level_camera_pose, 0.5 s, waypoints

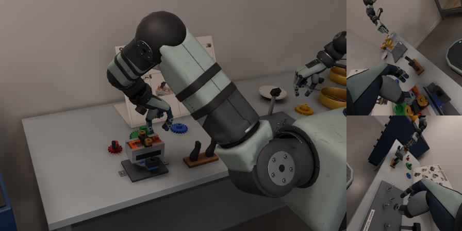R 465 502 1049, 1 100 0, -100 1 -4, 10, tips 12 23 104, 12 56 105, 5 37 62, -8 34 55. L -10 544 850, 0 100 1, -85 1 -53, 34, tips 12 -16 105, 20 -62 105, 5 -62 105, -8 -34 55. Base. Camera 1520, 3 51 86, 100 -6 0
R616626512501600500400501496010t500500500i500500500m500500500r500500500 L498636462500600501415501447034t500500500i500500500m500500500r500500500 B500500500

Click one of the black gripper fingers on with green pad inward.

L511638468501600501458501409033t500499500
